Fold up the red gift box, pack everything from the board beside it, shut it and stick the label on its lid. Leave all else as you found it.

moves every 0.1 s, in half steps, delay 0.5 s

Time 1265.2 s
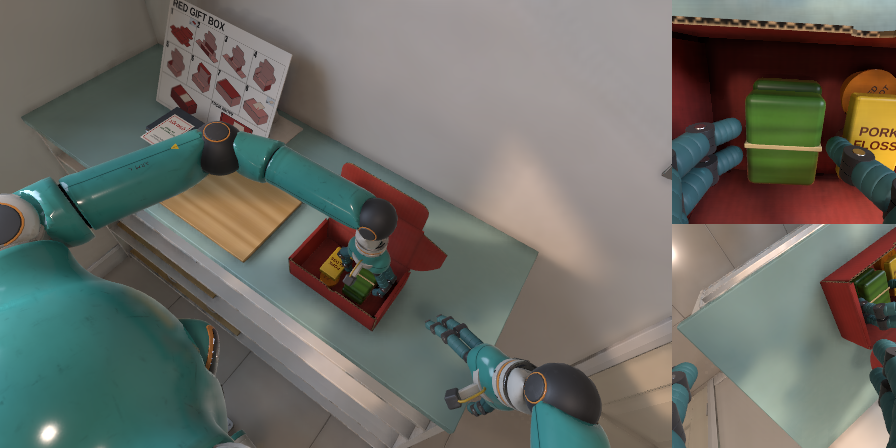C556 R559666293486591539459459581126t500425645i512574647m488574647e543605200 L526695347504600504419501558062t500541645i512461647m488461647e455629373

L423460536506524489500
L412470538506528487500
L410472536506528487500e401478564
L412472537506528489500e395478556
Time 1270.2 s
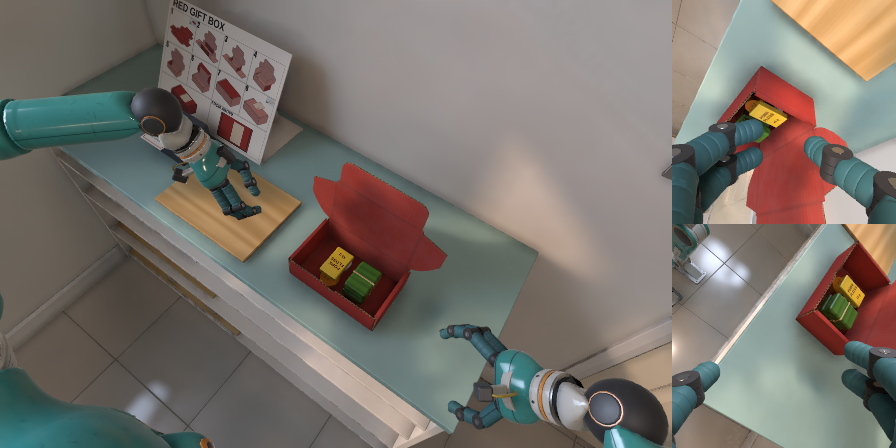C556 R554656291456580540500455589090t500443645i512550647m488550647e567607192 L467655369553585496505501600029t500524645i512477646m488477646e364614352

R495476572496526532500t500509500i500488500m500488500e502516551 L560504534507518492500t500508503m500494502
R507478576496524532500t500512500i500493500m500495500e505536556 L536502520504510495500i500498500e544504502
R518482580496524532500t500512500i500495500m500495500e504550560
R528478583496524532500t500512500i500496500m500496500e498550569
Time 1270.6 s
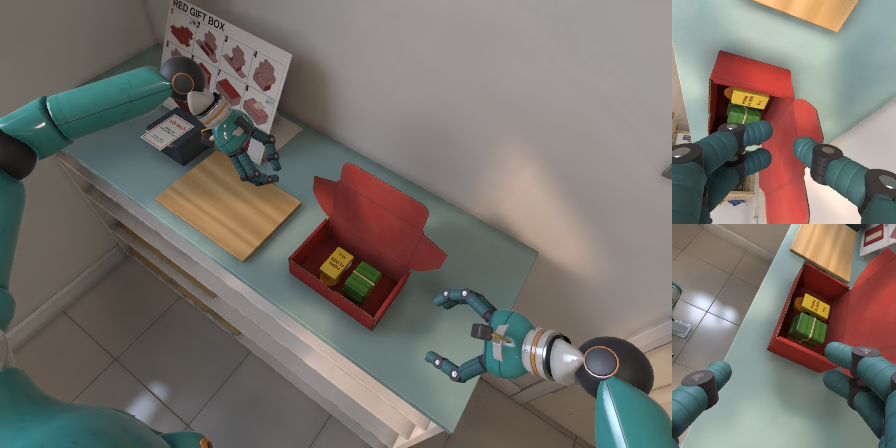C556 R550651303446571545524462589069t500452645i512538647m488538647e569608204 L476654384560579487529494596014t500515643i512484645m488483645e376620356

R534486583494524532500t500505500i500499500m500499500e493556578 L498506499
R537484586494524530500t500507498i500492498m500492498e484554581
R535486579495522528500t500503500i500499500m500499500e478544581
R522494549496514518500t500506499i500495499m500496499e482526549
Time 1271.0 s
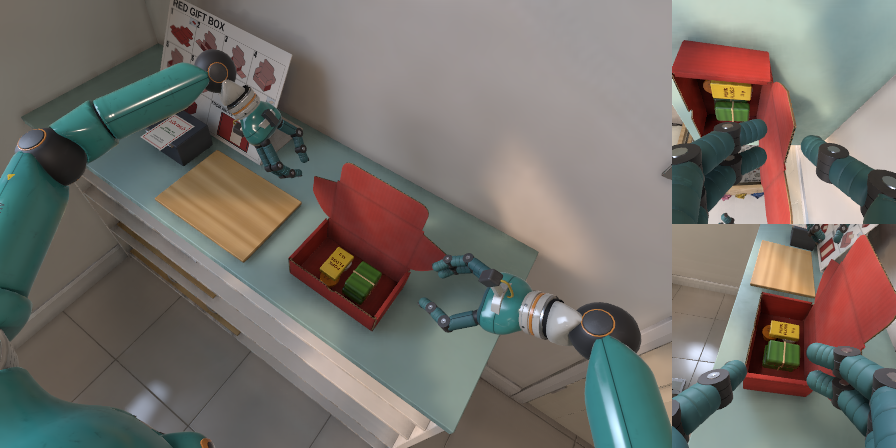C556 R549646320438558553549475584045t500463645i512525647m488525647e569612216 L488656391562576480542489590025t500522646i512479647m488480647e392624359

R507500517500506506500t500515496i500489497m500489497
Rt500501500i500499500m500499500
Ri500505501m500504501
R497502503t500493503
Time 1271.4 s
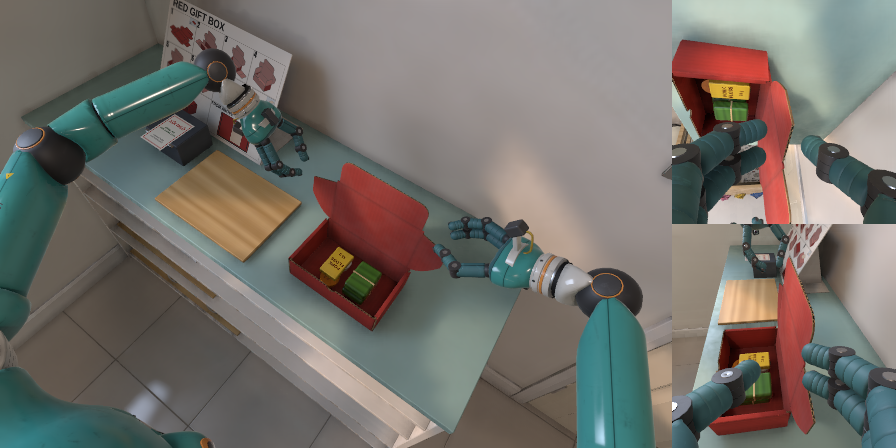C556 R557640340436544563568495573028t500475645i512520646m488520646e568623232 L488655392562576481542488590025t500522646i512479646m488479647e392624359

R478514522
R459526541t500499501e487524527
R457526543
R466520533500502500500
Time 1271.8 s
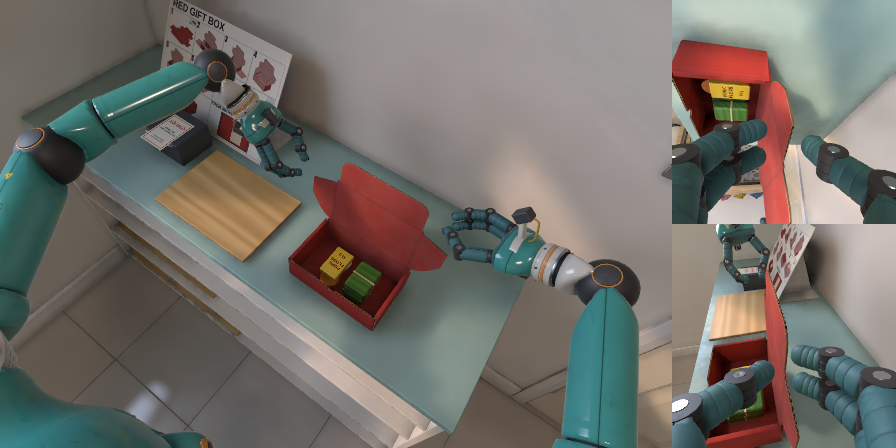C556 R559640344436541565571499570015t500483643i512514645m488515645e565627239 L488655392562576481542488590025t500522646i512479646m488479647e392624359

R477514524
R484510518
R491504510
hold
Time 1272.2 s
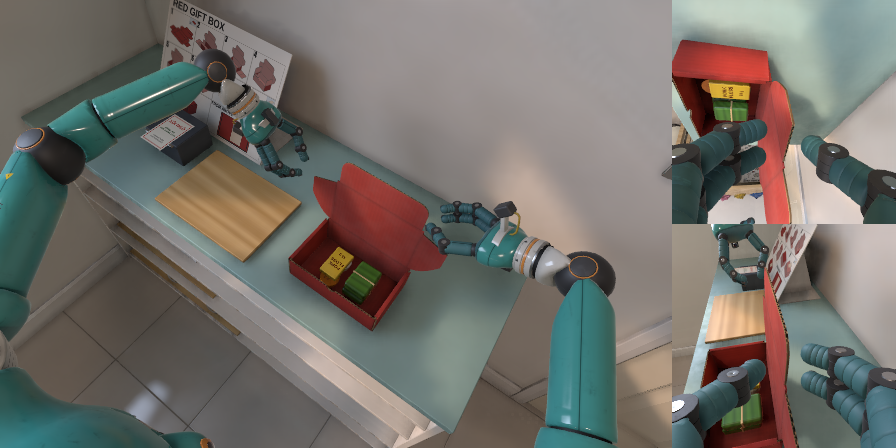C556 R553644350436541565571499570026t500477646i512521646m488520646e564629242 L488655392562576481542488590025t500522646i512479646m488479647e392624359

hold
hold
Rt500506500i500496501m500496501
hold
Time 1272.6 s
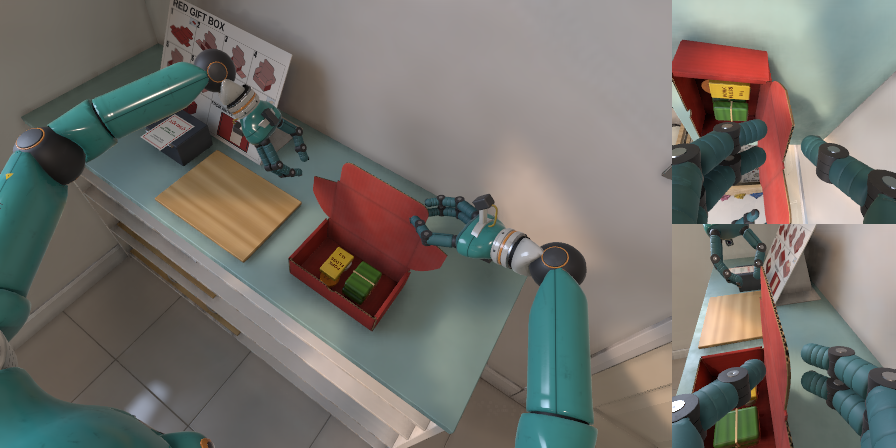C556 R548646355437541566572499570026t500478646i512521646m488520646e562631246 L488655392562576481542488590025t500522646i512479646m488479647e392624359

Rt500506500i500495500m500495500
Rt500506500i500494500m500494500
Rt500506500i500494500m500494500
Rt500506500i500494500m500494500
Rt500506500i500494500m500494500
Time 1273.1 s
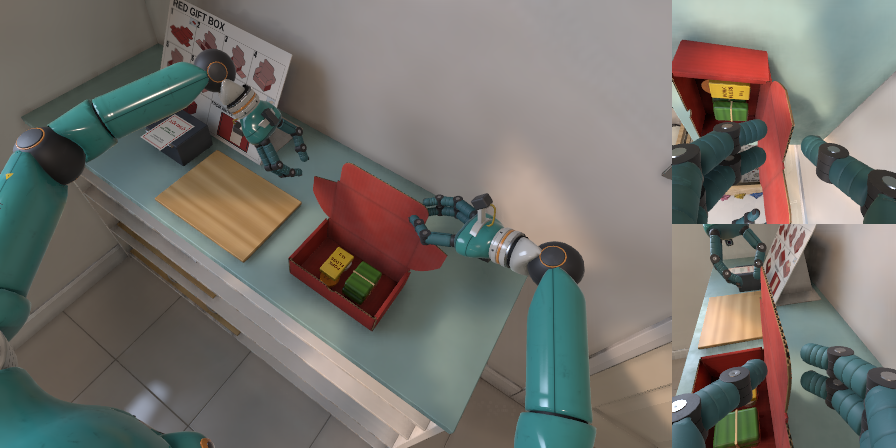C556 R548646355437541566572499569022t500480646i512519647m488519647e562631246 L488655392562576481542488590025t500522646i512479646m488479647e392624359

Rt500506500i500494500m500494500
Ri500494500m500494500
Rt500506496i500494497m500495497
Rt500518489i500486492m500486492
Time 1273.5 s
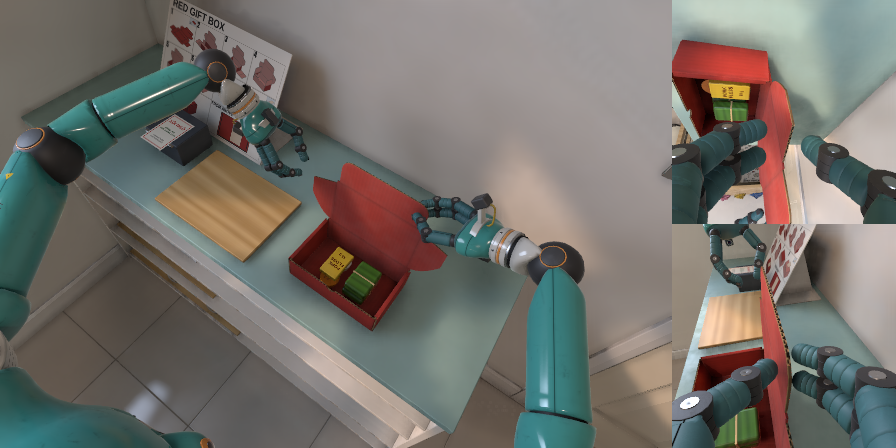C556 R548646355437541566572499569008t500488646i512513647m488513647e562631246 L488655392562576481542488590025t500522646i512479646m488479647e392624359

Rt500528481i500478487m500478487
R499500497503498499500t500529480i500477487m500477487
R499498496508498494500i500477487
R497500491516496484500t500528482m500477487
R494502487525492475500
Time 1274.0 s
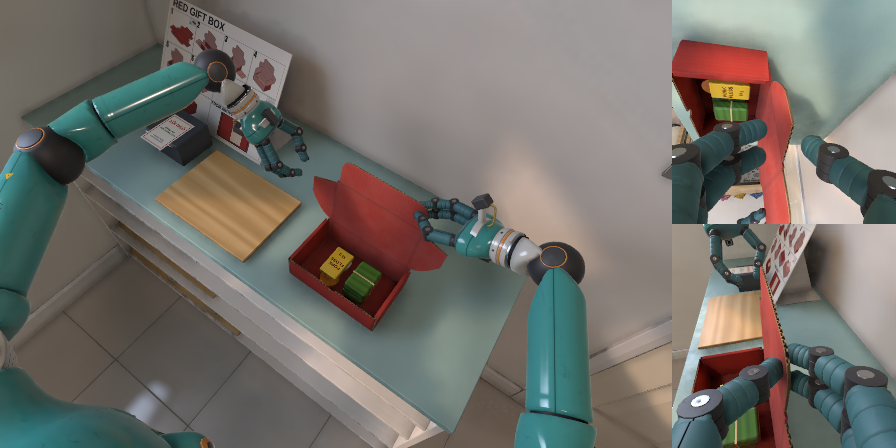C556 R548646355437541566572499569000t500492646i512508648m488508648e562631246 L488655392562576481542488590025t500522646i512479646m488479647e392624359

R489504482535490465500i500476487
R486508479541490457500
R484514478546490450500e519520443
R484520478548492444500i500474486m500479489e517520442
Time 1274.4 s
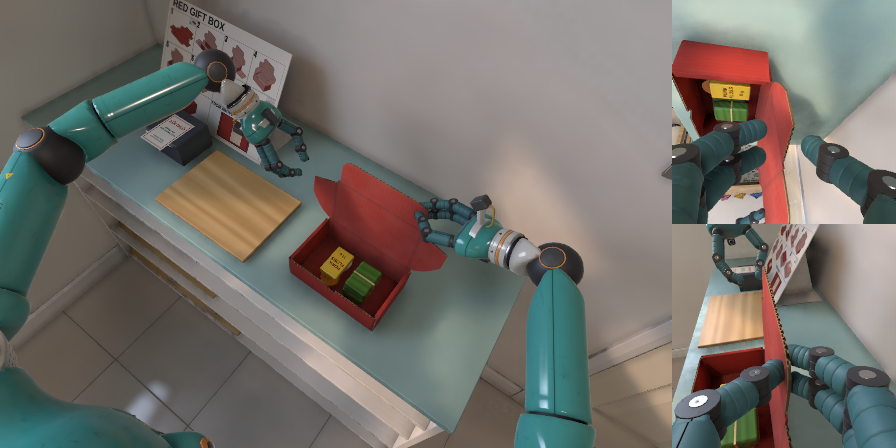C556 R548647355437541566571496570000t500494644i512508646m488507646e563632245 L488655392562576481542488590025t500522646i512479646m488479647e392624359

R486530479555494442500e512538439
R487540481564496441500t500527482i500471484m500481489
R489546484569498443500
R489548488571500445500
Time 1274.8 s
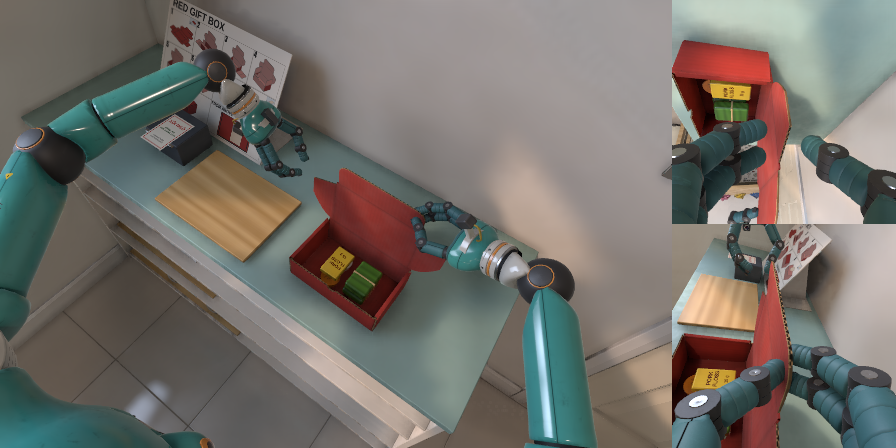C556 R546647351443539572562462569000t500494644i512509647m488506646e566636236 L488655392562576481542488590025t500522646i512479646m488479647e392624359

R494546494570500447500i500473486m500478488
R498542499566502452500
R503542505563502455500e406638524
R506540508561502455500
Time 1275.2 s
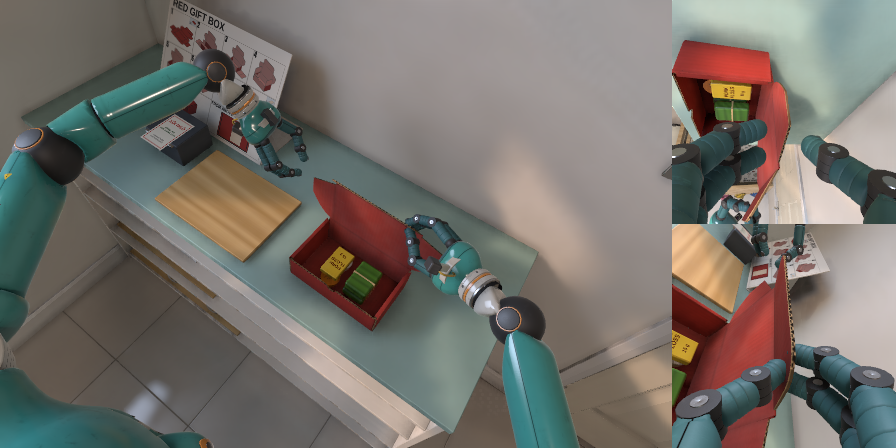C556 R542650347454527585534417544000t500494644i512510647m488506646e569644224 L488655391562576481542488590025t500522646i512479646m488479647e392624359

R510538509558502458500
R511532512552502462500
R509528511544502468500
R505520510533500477500
